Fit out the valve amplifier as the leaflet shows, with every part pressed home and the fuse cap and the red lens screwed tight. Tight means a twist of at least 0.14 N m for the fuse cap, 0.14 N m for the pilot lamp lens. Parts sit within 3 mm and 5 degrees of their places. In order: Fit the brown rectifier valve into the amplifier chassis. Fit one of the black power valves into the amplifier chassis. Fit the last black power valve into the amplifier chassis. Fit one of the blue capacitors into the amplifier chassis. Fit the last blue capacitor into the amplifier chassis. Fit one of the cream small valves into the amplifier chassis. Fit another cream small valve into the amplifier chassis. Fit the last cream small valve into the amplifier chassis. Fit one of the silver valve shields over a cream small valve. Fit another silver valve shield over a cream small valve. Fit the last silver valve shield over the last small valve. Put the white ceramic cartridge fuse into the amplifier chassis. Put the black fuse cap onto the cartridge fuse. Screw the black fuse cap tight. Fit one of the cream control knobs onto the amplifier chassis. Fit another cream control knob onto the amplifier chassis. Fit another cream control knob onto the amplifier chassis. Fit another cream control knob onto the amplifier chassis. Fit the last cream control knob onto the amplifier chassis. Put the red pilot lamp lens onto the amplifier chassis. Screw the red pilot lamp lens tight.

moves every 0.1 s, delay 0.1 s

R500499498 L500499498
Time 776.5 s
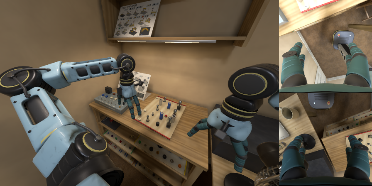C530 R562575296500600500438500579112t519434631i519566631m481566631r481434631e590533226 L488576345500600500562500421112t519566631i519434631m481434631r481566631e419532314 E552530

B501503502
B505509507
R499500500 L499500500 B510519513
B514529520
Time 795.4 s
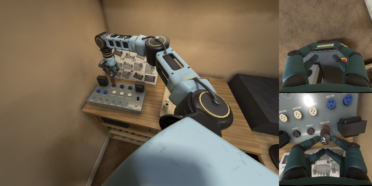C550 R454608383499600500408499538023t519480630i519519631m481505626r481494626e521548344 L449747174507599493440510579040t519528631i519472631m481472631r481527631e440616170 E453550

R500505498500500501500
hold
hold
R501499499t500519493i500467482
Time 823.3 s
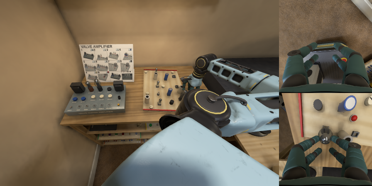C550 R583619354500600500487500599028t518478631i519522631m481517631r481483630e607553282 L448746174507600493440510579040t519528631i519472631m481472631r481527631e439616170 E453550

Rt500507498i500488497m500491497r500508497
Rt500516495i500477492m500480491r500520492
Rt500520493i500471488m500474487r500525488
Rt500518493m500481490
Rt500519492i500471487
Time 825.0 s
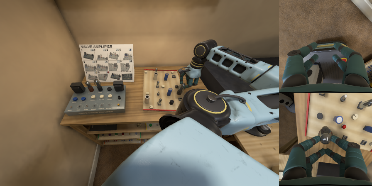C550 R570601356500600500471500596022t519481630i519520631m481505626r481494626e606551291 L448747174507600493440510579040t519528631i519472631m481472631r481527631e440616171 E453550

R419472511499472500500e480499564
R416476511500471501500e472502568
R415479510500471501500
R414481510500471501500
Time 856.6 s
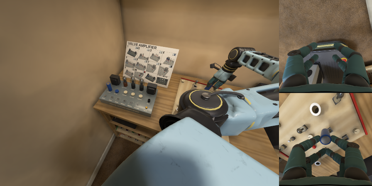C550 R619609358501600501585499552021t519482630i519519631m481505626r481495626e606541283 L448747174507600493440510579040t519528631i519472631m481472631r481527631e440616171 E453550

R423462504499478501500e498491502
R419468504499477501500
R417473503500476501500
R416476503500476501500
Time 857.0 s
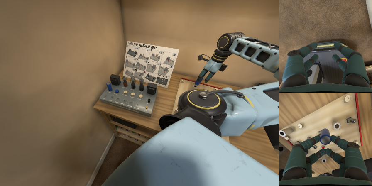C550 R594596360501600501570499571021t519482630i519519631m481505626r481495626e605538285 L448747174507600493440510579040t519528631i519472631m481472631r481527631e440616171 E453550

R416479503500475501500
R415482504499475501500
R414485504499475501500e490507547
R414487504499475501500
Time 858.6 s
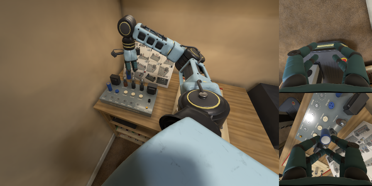C550 R484587365501600499466501594021t519482630i519519631m481505626r481495626e550558346 L449747174507599493440510579040t519528631i519472631m481472631r481527631e440616171 E453550

R450519501501485501500e456504503
R462522501501488501500
R475527501501492501500
R486534501
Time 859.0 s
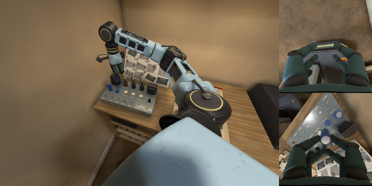C550 R467594366501600499450501587021t519482630i519519631m481505626r481495626e537560346 L449747174507599493440510579040t519528631i519472631m481472631r481527631e440616170 E453550

R495538500
R500538500
R501532500
R501524500
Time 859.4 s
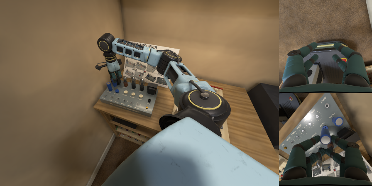C550 R464606366501600500448500585021t519482630i519519631m481505626r481495626e537564346 L449747174507599493440510579040t519528631i519472631m481472631r481527631e440616170 E453550

R501515500t499520492i501467482
hold
R501502499
hold
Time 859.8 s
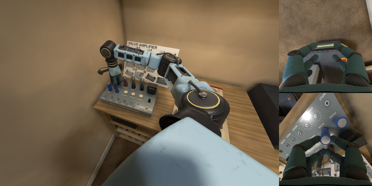C550 R465611366500600500448500585021t518482630i519519631m481505626r481495626e538566345 L449747174507599493440510579040t519528631i519472631m481472631r481527631e440616170 E453550

hold
hold
hold
R501499499
R502499499
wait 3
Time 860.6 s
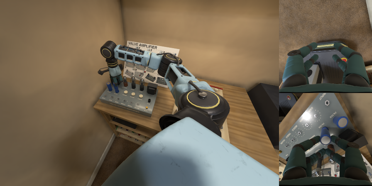C550 R465611366500600500448500585021t518482630i519519631m481505626r481495626e538566345 L449747174507599493440510579040t519528631i519472631m481472631r481527631e440616170 E453550

R501502498501500502500
R501504497502500503500
R502506498
R502506499
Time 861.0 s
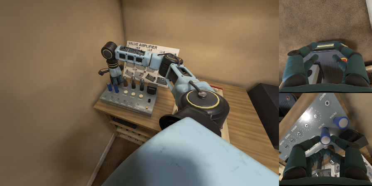C550 R465612366498600502448497585021t518482630i519519631m481505626r481495626e540566345 L449747174507599493440510579040t519528631i519472631m481472631r481527631e440616170 E453550

R501507499
R500506499
R500506499
R501505499
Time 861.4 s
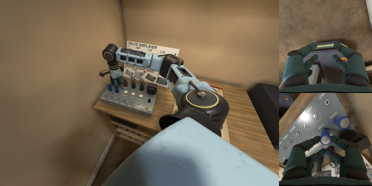C550 R465614366498600502448497585021t518482630i519519631m481505626r481495626e540567345 L449747174507599493440510579040t519528631i519472631m481472631r481527631e440616171 E453550

R501505499
R501504500
hold
hold
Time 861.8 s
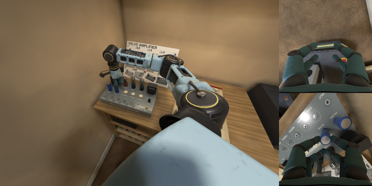C550 R465615366497600502448497585021t518482630i519519631m481505626r481495626e540567345 L449747174507600493440510579040t519528631i519472631m481472631r481527631e440616171 E453550

R501502499500500500500
Ri499467482
Ri499467482
R501503500t501525489i499461475m500477485r500523485
R501505500i499459474m500476484r500524484
R501508499t501526488i499459473
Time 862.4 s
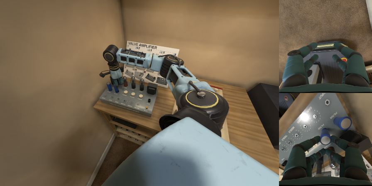C550 R465615366497600502448497585021t518482630i519518631m481505626r481495626e540568345 L449747174507600493440510579040t519528631i519472631m481472631r481527631e440616171 E453550

R501510499i499460474
R501511499i499460474
R501513500i499460474
R501513500i499460474
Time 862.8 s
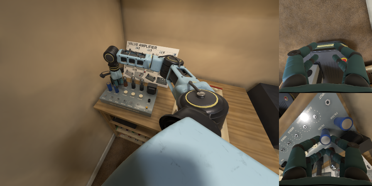C550 R465617366496600502448496585020t519482630i519518631m481505626r481495626e540568346 L448747174507600493440510579040t519528631i519472631m481472631r481527631e440616171 E453550

Ri499460474
Rt500527486i500460475m500476483
Rm500475483r500525483
Rt500527486i500458474m500474482r500525482
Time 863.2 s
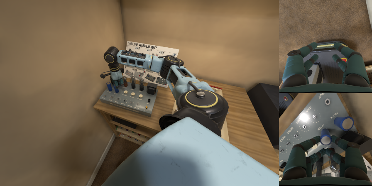C550 R465617366496600502448496585020t518483629i519519631m481505626r481495626e540568346 L448747174507600493440510579040t519528631i519472631m481472631r481527631e440616171 E453550

Rt500528486i500456472m500473481r500527481
Rt500522490i500464481m500478486r500521486
R501506500t500508498i500487496m500492496r500508496
R501504500t500499500i500501500m500501500r500499500
R500501500t500497500i500503500m500503500r500497500
R500498500t500495500i500504500m500505500r500495500
Rt501492501i500506500m500513503r500487503
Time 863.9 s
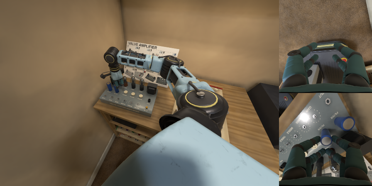C550 R465618366497600502448497585026t518480629i519522631m481508627r481493627e541568345 L449747174507599493440510579040t519528631i519472631m481472631r481527631e440616171 E453550

Rt501491501i500503500m500515503r500485503
Rt501495501m500514503r500486503
Rt500500501m500509502r500491502
Rr500494501
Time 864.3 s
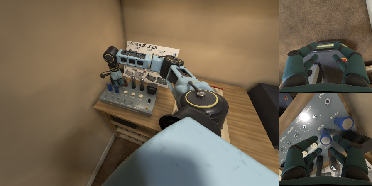C550 R465617366497600502448497585038t519472630i519526631m481522630r481479630e540568345 L449747174507599493440510579040t519528631i519472631m481472631r481527631e440616171 E453550

Rm500503501r500497501
R501493499r500498501
R501480499
R502467499e498486503
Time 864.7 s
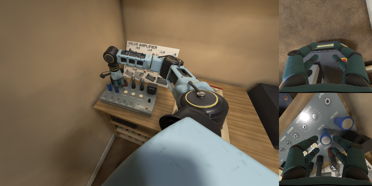C550 R465616366497600502448497585036t519474631i519526631m481525631r481474631e540567345 L449747174507599493440510579040t519528631i519472631m481472631r481527631e440616170 E453550

R503458500500501500500
R510459501500506500500
R522466503500514500500
R539475505499524500500
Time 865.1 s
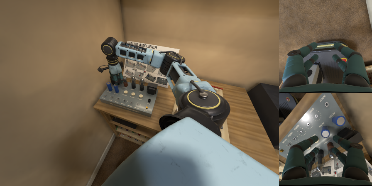C550 R467603366497600502451497587036t519474631i519526631m481526631r481474631e542562346 L449747174507599493440510579040t519528631i519472631m481472631r481527631e440616170 E453550

R557481508498535500500
R572486510498544500500
R581490511498550500500
R585493511498552500500
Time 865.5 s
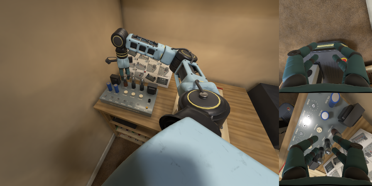C550 R485597369497600502488498599036t519474631i519526631m481526631r481474631e560559343 L449746174507599493440510579040t519528631i519472631m481472631r481527631e440616170 E453550

R587495511498554500500
R587497511498554499500
R587499511498554499500
R587500512498554499500
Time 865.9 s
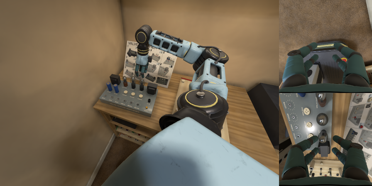C550 R513596373497600502547500588036t519474631i519526631m481526631r481474631e582551332 L448746174507600493440510579040t519528631i519472631m481472631r481527631e440616170 E453550

R587501511499554500500e542477457
R587503511499554499500e534481459
R586505511499554499500
R586507511499553499500
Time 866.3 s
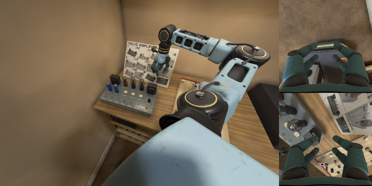C550 R541597377498600501590501544036t519474631i519526631m481526631r481474631e594545318 L448747174507600493440510579040t519528631i519472631m481472631r481527631e440616171 E453550

R585507512499553499500
R585509511500553499500
R585511511500553499500
R584513511500552499500
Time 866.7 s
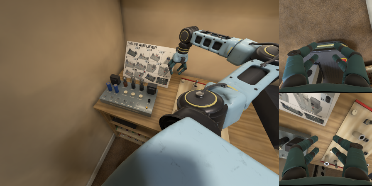C550 R569600382498600500599502484036t519474631i519526631m481526631r481474631e599541309 L448747174507600493440510579040t519528631i519472631m481472631r481527631e440616171 E453550

R583516512500552499500
R578519511500549499500
R571521510500544498500
R559523508500537498500
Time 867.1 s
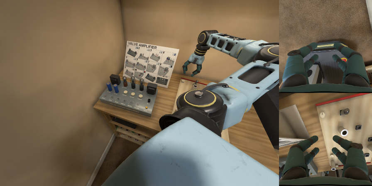C550 R596606385498600500573501432036t519474631i519526631m481526631r481474631e598541310 L448747174507600493440510579040t519528631i519472631m481472631r481527631e440616171 E453550

R547524507500529498500
R533526505501521498500
R521527503501513498500
R511526501501507499500
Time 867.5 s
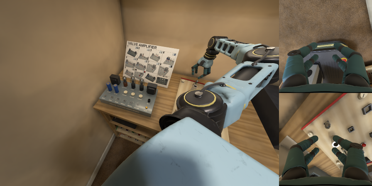C550 R612614388499600500547500412036t519474631i519526631m481526631r481474631e596545314 L448747174507600493440510579040t519528631i519472631m481472631r481527631e439616171 E453550

R504523500500503499500
R500517500
hold
hold
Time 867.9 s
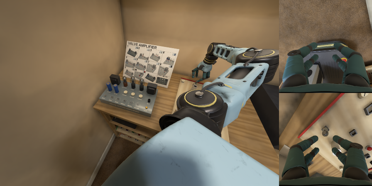C550 R614621388500600500543500410036t519474631i519526631m481526631r481474631e595547316 L448747174507600493440510579040t519528631i519472631m481472631r481527631e439616171 E453550

hold
hold
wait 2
R498499500
hold
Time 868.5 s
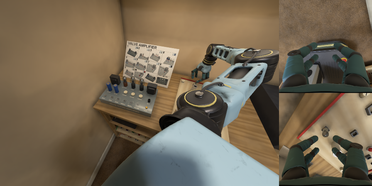C550 R614622388500600500543500410036t519474631i519526631m481526631r481474631e595547316 L448747174507600493440510579040t519528631i519472631m481472631r481527631e439616171 E453550

hold
hold
hold
R500506499t500503499i500496499m500496499r500504499
R500512499t500510497i500486496m500486496r500515496
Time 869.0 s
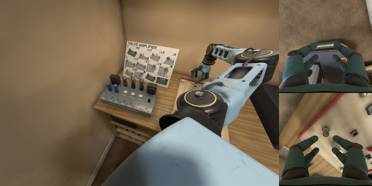C550 R614622388500600500543500410035t519475631i519526631m481525631r481475631e595547316 L448747174507600493440510579040t519528631i519472631m481472631r481527631e440616171 E453550

R500517499t500504499i500494499m500494499r500506499
R499518499500501500500t500510497i500485495m500485495r500516495
R499516499t500496502i500506502m500506502r500494502
R499512500
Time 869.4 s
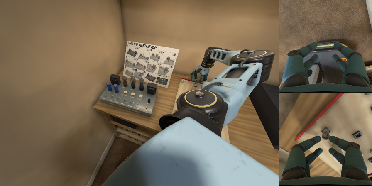C550 R614628388500600500542500409015t519483629i519514628m481514628r481487628e594548318 L448747174507600493440510579040t519528631i519472631m481472631r481527631e439616171 E453550

R499507500
hold
R500500499
hold
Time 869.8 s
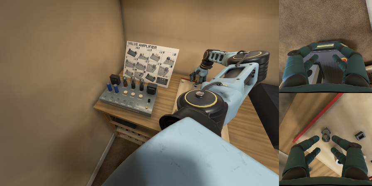C550 R614630388500600500542500409030t519477631i519523631m481523631r481477631e594549319 L448747174507600493440510579040t519528631i519472631m481472631r481527631e439616171 E453550

Rr500499500
hold
Rt500511500i500489500m500489500r500511500
Rt500505498i500493498m500493498r500507498
Rt500504500i500497500m500497500r500504500
Rt500501500m500496500r500505500
Rt500499501r500503501
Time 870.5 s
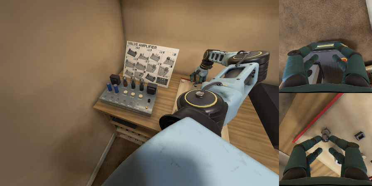C550 R614630388500600500542500409020t519482631i519518630m481517630r481483630e594549319 L448747174507600493440510579040t519528631i519472631m481472631r481527631e439616171 E453550

Rr500504500
Rt500503499i500497499m500498499
Rt500511496i500486495m500488495r500513494
Rt500505500i500496500m500498500r500501500
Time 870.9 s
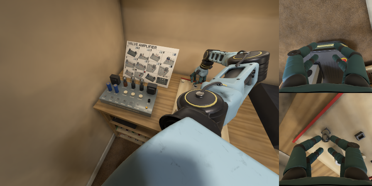C550 R614630388500600500542500409019t519483631i519518631m481513630r481487631e594549319 L448747174507600493440510579040t519528631i519472631m481472631r481527631e440616171 E453550

Rt500503499i500495499m500496499r500504499
Rt500509497i500484494m500490496r500510496
Rt500516492i500473487m500480489r500521488
Rt500517492i500472486m500480488r500521487
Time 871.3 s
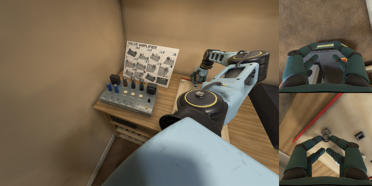C550 R614630388500600500542500409016t519485631i519517631m481506628r481494628e594549319 L448747174507600493440510579040t519528631i519472631m481472631r481527631e440616171 E453550

R499500499t500518492i500472486m500480489r500521488
Rr500520488
hold
Rm500480488
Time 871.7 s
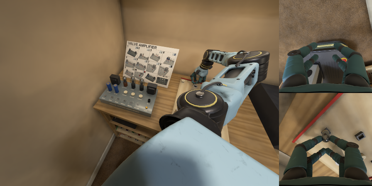C550 R614630388500600500542500409014t519486630i519517631m481506628r481495628e594549319 L448747174507600493440510579040t519528631i519472631m481472631r481527631e440616171 E453550

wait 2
R499488499
R498475498500499500500
R490463492500496500500
R480457485500492500500e515483472
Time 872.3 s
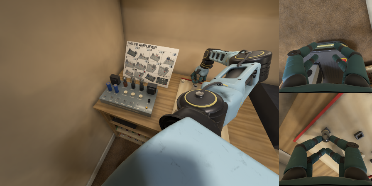C550 R613626388500600500543500410014t519486630i519517631m481506628r481495628e595547316 L448746174507600493440510579040t519528631i519472631m481472631r481527631e439616170 E453550

R465456475500486500500
R453457467500481500500
R441461462500477501500
R433466460499474501500
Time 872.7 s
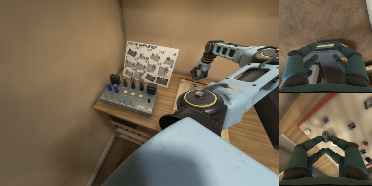C550 R602612380501600501557500417014t519486630i519517631m481506628r481495628e601539303 L448747174507600493440510579040t519528631i519472631m481472631r481527631e439616171 E453550

R428471460499473501500
R424475461499472501500
R422479464499471501500e502496490
R420481467499470501500
